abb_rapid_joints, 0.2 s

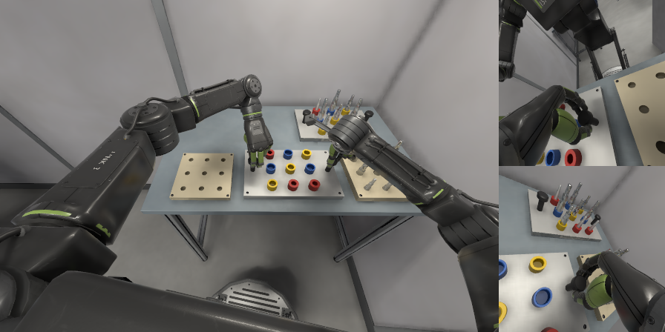R joints 60 33 -62 100 28 -102 83, 551 -191 82, 1 0 -100, 83 -55 0, 26, tips 14 26 125, 23 67 125, 6 66 125, -10 43 56, -22 42 51. L joints 83 12 -89 47 119 -101 -115, 505 75 83, -1 0 -100, 88 47 -1, 26, tips 15 -25 124, 24 -67 125, 6 -66 125, -10 -43 56, -22 -42 51. Torso joints 437. Base. Camera 100 13 551, 62 12 -77, 18 -98 0
T_ROB_R: MoveAbsJ [59.8,33.2,-61.6,100.3,28.4,-101.6,82.8], vmax, fine, tool0;
T_ROB_R: g_MoveTo 26.4;
T_ROB_R: Set_thumb [14.4,25.5,124.5];
T_ROB_R: Set_index [23.5,67.5,125.2];
T_ROB_R: Set_middle [6.3,66.4,124.7];
T_ROB_R: Set_ring [-10.2,42.8,55.9];
T_ROB_R: Set_little [-22.0,42.2,50.7];
T_ROB_L: MoveAbsJ [82.9,11.8,-88.8,47.0,118.8,-101.5,-114.5], vmax, fine, tool0;
T_ROB_L: g_MoveTo 26.5;
T_ROB_L: Set_thumb [15.4,-24.7,124.1];
T_ROB_L: Set_index [24.1,-66.6,125.1];
T_ROB_L: Set_middle [5.8,-65.6,125.1];
T_ROB_L: Set_ring [-10.1,-43.3,55.7];
T_ROB_L: Set_little [-21.9,-41.7,50.7];
Set_torso [437.2];
Set_base [0.0,0.0,0.0];

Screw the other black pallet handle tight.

T_ROB_R: MoveAbsJ [59.7,34.3,-61.5,100.8,29.2,-99.0,79.9], vmax, fine, tool0;
T_ROB_R: g_MoveTo 12.6;
T_ROB_R: Set_thumb [14.4,27.5,124.5];
T_ROB_R: Set_index [23.5,66.5,125.2];
T_ROB_R: Set_middle [6.3,65.4,124.7];
T_ROB_R: Set_ring [-10.6,42.3,55.7];
T_ROB_R: Set_little [-21.4,41.3,51.1];
T_ROB_L: MoveAbsJ [82.6,13.0,-88.3,48.4,119.1,-99.7,-110.6], vmax, fine, tool0;
T_ROB_L: g_MoveTo 12.6;
T_ROB_L: Set_thumb [15.4,-26.7,124.1];
T_ROB_L: Set_index [24.1,-65.6,125.1];
T_ROB_L: Set_middle [5.8,-64.6,125.1];
T_ROB_L: Set_ring [-10.2,-43.6,55.5];
T_ROB_L: Set_little [-21.5,-41.7,50.6];
Set_base [0.1,-0.1,0.0];
